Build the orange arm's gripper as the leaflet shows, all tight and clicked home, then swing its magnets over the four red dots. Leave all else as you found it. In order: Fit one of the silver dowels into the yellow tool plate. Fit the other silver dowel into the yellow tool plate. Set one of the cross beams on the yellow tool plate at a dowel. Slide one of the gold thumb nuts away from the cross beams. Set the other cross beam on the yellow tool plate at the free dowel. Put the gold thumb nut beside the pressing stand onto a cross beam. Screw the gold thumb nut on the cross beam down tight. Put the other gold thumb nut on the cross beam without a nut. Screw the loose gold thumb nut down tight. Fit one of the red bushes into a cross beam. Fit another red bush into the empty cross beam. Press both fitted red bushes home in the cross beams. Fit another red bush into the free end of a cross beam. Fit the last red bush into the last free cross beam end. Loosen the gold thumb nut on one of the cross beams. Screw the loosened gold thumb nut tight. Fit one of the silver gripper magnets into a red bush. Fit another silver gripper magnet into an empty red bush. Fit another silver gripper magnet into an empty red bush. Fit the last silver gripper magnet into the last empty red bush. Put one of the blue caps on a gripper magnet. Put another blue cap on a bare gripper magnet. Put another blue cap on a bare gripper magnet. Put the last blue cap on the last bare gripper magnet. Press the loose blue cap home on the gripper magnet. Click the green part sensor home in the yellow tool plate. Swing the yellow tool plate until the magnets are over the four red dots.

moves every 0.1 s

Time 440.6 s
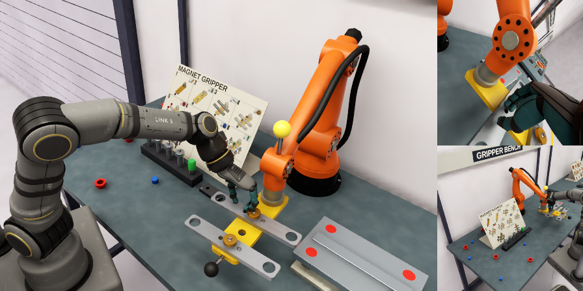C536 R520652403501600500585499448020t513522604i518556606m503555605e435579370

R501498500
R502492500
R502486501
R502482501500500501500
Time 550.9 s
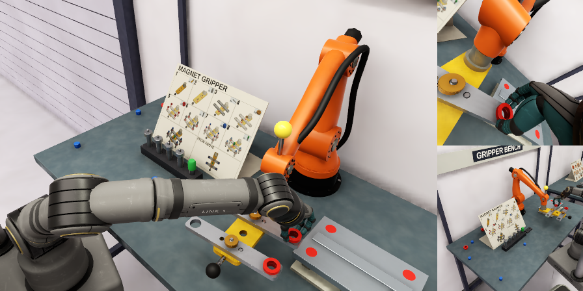C536 R547653380499600499582501558031t513518604i518561605m504562605e453596345

Rt501508499
Ri500496499m500496499
hold
hold
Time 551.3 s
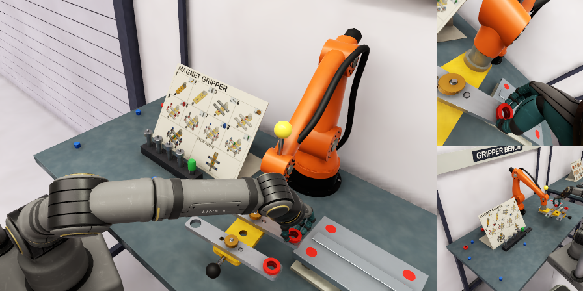C536 R547653380499600499582501558030t513518604i518560605m504562605e453596345

Rt501505499i500498500m500497499
hold
hold
hold
R500499500
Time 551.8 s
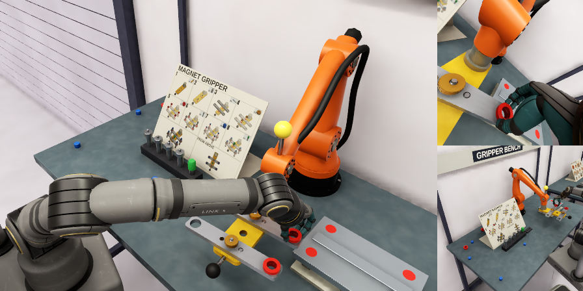C536 R547653380499600499582501558030t513518604i518561605m504561605e453596345

R501498500m500499500
Ri500497499
R501497501
hold
